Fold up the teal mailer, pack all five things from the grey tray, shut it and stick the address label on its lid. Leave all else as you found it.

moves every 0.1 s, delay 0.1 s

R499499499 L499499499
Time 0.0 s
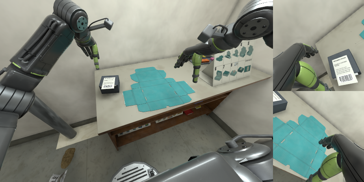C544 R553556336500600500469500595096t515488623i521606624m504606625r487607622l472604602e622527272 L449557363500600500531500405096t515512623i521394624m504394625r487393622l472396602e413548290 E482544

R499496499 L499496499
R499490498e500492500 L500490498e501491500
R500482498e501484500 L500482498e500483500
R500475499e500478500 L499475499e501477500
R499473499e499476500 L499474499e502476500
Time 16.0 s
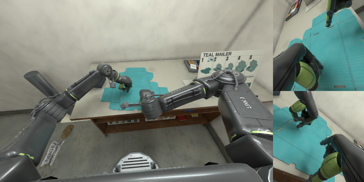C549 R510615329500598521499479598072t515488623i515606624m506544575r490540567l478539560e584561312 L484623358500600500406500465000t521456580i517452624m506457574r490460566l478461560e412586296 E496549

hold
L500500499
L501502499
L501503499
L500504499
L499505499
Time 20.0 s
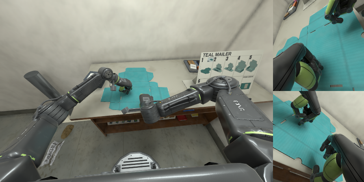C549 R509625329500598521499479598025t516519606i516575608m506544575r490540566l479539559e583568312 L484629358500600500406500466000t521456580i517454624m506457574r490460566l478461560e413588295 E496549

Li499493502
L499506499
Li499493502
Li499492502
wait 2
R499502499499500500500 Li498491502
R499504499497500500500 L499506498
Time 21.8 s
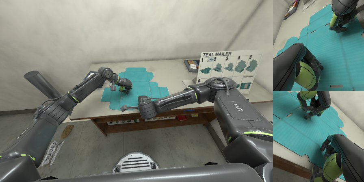C549 R508631329500600509499491600026t517518606i516575608m506544575r490540566l479539559e582569312 L484628358500600500406501466000t521456580i517453624m506457574r490460566l478461560e413588295 E496549

Li498486503
R501500500 Li497486503
R501501499 Li497485503
R500502499 Li497484503
R500502500
hold
R500501500 L500506499
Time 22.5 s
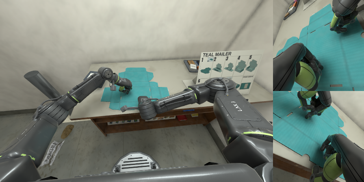C549 R508632329500600509499491600026t517518606i516575608m506544575r490540566l479539559e582570312 L484628358500600500406500466000t521456580i517453624m506457574r490460566l478461560e413588295 E496549

R500502500
R500503499
hold
R501501500
R501499500
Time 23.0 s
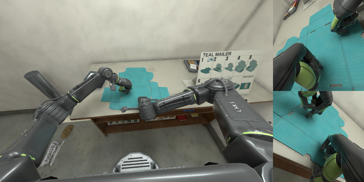C549 R508633329500600509499491600026t516518606i516575608m506544575r490540566l479539559e582570312 L484628358500600500406500466000t521456580i517452624m506457574r490460566l478461560e413588295 E496549

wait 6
R500500499
R500501500
hold
R501502501
R501501502
R501501503
R501501503t500501500
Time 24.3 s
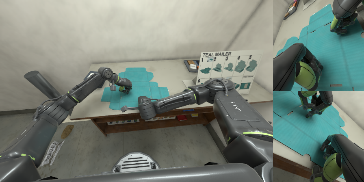C549 R508633330500600509499491600026t516518606i516575608m506544575r490540566l479539559e582570312 L484628359500600500406500466000t521456580i517452624m506457574r490460566l478461560e413588295 E496549

R501500503
R501500503
R500500503
R500500503
R501501502
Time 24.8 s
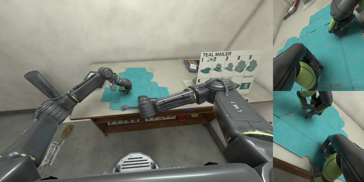C549 R507633331500600508499492600025t516519606i516575608m506544575r490540566l479539559e582570312 L484628358500600500406500466000t521456580i517452624m506457574r490460566l478461560e413588295 E496549

R501500503
R501500503
R501501504
L500506499
hold
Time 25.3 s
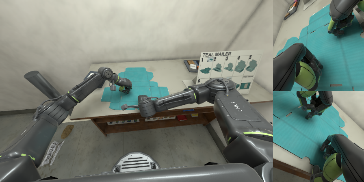C549 R507633332500600508499492600026t516518606i516575608m506544575r490540566l479539559e583570312 L484628359500600500406501466000t521456580i517450625m506457574r490460566l478461560e413588296 E496549

hold
R501499502 Li498488502
R501498503
R501497503t500501500
R501495502 Li498489502
R500494501
R500494501
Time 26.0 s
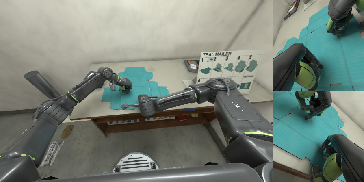C549 R508632332500600509499491600027t516518607i516575608m506544575r490540566l479539559e583570312 L484628359501600500406501466000t521456580i517449626m506457574r490460566l478461560e413588295 E496549

R499493501 Li498490502
R500493502
R500494500 Li498491501
R500494500
R500495500 Li499492501
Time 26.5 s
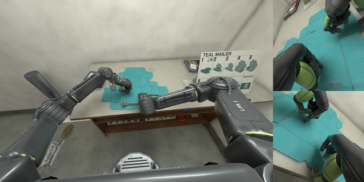C549 R508629333500600509500491600025t516519607i516575608m506544575r490540566l479539559e583568312 L484628359501600500406501466000t521456580i517449626m506457574r490460566l478461560e413588295 E496549

R501496501
R501497501
hold
R500499499
hold
Li499492501 B499500500
B491500500
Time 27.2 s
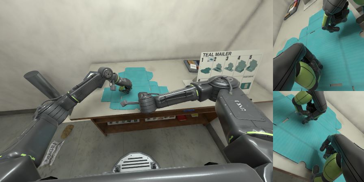C549 R508628333500600509500491600025t516519607i516575608m506544575r490540566l479539559e583567312 L484628359501600501406501466000t521456580i517449625m506457574r490460566l478461560e413588295 E496549

B476500500
L500506493499500501500i499493501 B461500500
Li499494501 B451500500
B447500499
B450500499
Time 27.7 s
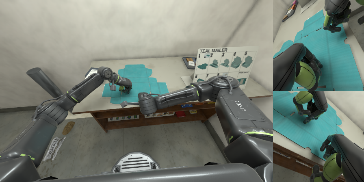C549 R508627332500600509499491600025t516519607i516575608m506544575r490540566l479539559e583567310 L484628357501600501406501465000t521456580i516446626m506457574r490460566l478461560e412588293 E496549

Li499497500 B461500500
B477500500
Li500498500
hold
Li499497500
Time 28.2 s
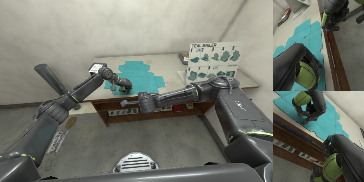C548 R508627335500600509499491600025t516519607i516575608m506544575r490540566l479539559e583568314 L484628359501600501406501465000t521456580i517448626m506457574r490460566l478461560e413589297 E496549

hold
hold
Li499492502
hold
Li499493501
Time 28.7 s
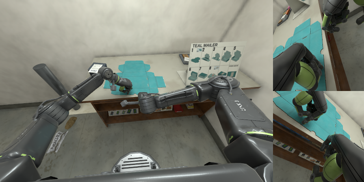C549 R508628333500600509499491600025t516519607i516575608m506544575r490540566l479539559e583567312 L484628358501600500406501466000t521456580i517451625m506457574r490460566l478461560e413588295 E496549

hold
Li498493501
R500497502500499500500t499493505i499509508 L499498499500500500500i498492502
R500492510499495500500t499488513i498518517 L498494500
R501486519498491500500t499478516i499526514 L497489501i499494501
R501482526497488500500t500475510 L496485499i501504499
R501483531498486500500t502482503i501509500 L495484498i501506498
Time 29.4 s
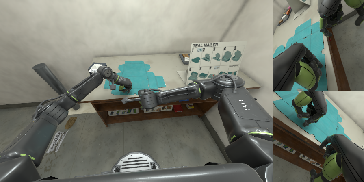C549 R508625337500600507492493599049t516506620i514595624m506544575r490540566l479539559e586564311 L483626358501600500406501466000t521456580i516446626m506457574r490460566l478461560e413588295 E496549

R500490535498485499500t500492499i501504499e508485498 L492485500500501500500
R499497538498485499500 L489488502500502500500
R499499540499486500500 L486492503500503500500i500502500
R499500539499486500500t499499500 L485496502500504501500i500502499
R501498538499485500500 L485496501500504501500i500502500
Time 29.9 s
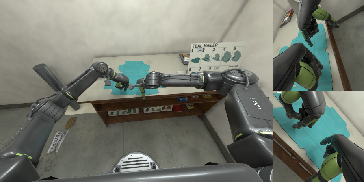C549 R508621357500600502466498594071t516488623i515606623m506544575r490540566l479539559e589558310 L478621359501600500405501468000t521456580i517452624m506457574r490460566l478461560e410585295 E496549

R501498538499485500500e489495505 L485496501500504500500
R501498539499486500500 L486495502500504500500i500498501
R500501539500487500500 L486495503500504500500
R499509536500488500500 L484496502500504500500
R499514531501491500500 L485496502500504501500
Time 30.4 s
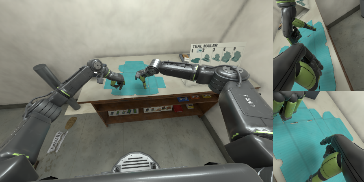C549 R508622379500600500442500582072t515488623i515606623m506544575r490540566l479539559e582558313 L470619361500600500403500475000t521456580i517452625m506457574r490460566l478461560e408583294 E496549

R499512524501494500500 L489497501500503501500
R500508514501496500500 L493497501500502500500
R500504505
hold
hold
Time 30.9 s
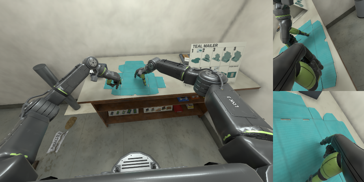C549 R508627390500600500434500575072t515488623i515606623m506544575r490540566l479539559e572564315 L465618362500600500402500480000t521456580i517452625m506457574r490460566l478461560e407582294 E496549

hold
hold
hold
L501500499
hold
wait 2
